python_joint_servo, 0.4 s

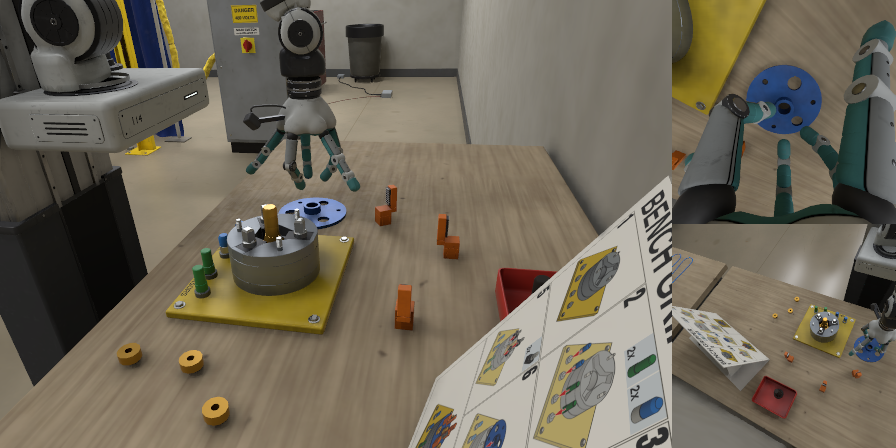R joints -13 19 136 -1 25 -59, 409 79 78, -1 -1 -100, 30 96 -1, 43, tips 0 -29 146, 109 -35 133, 18 24 147, -18 24 146, -113 -36 129. Torso joints 755. Base. Camera 626 -696 392, -19 87 -46, 98 20 -4
arm.servo_j([-0.227, 0.339, 2.373, -0.020, 0.436, -1.027])
arm.gripper.move(0.043)
arm.move_thumb(0.000, -0.029, 0.146)
arm.move_index(0.109, -0.035, 0.133)
arm.move_middle(0.018, 0.024, 0.147)
arm.move_ring(-0.018, 0.024, 0.146)
arm.move_little(-0.113, -0.036, 0.129)
torso.move(0.755)
base.move(0.000, 0.000, 0.000)

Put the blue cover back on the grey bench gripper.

arm.servo_j([-0.226, 0.386, 2.371, 0.002, 0.385, -1.063])
arm.move_thumb(0.000, -0.030, 0.146)
arm.move_index(0.112, -0.036, 0.129)
arm.move_middle(0.017, 0.024, 0.147)
arm.move_ring(-0.017, 0.024, 0.146)
arm.move_little(-0.112, -0.036, 0.130)
